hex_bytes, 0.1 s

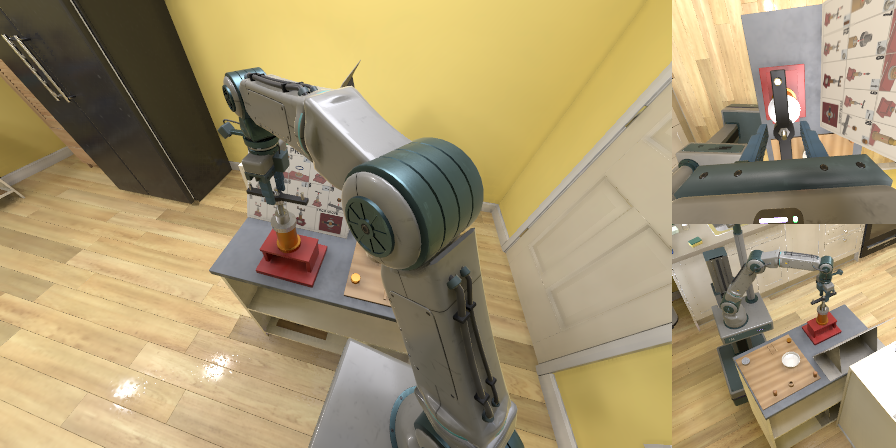R -150 360 432, 0 100 0, 28 0 96, 45. Camera 1465, 0 74 67, 100 0 0

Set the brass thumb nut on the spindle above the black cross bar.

7817F37538027FD7AA968
